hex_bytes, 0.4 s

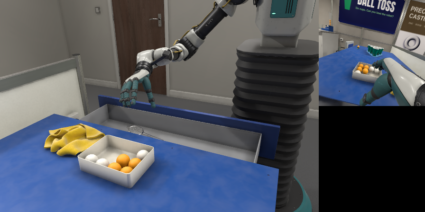R -67 308 729, 17 79 -59, -55 -42 -72, 96, tips 15 -12 123, 21 106 124, 4 106 125, -13 107 122, -28 104 102. Camera 578, -2 40 92, 100 4 0

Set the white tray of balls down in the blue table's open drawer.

80D8228138267E87F51CF80088080D80077A80D80077A80080077A80080079A839
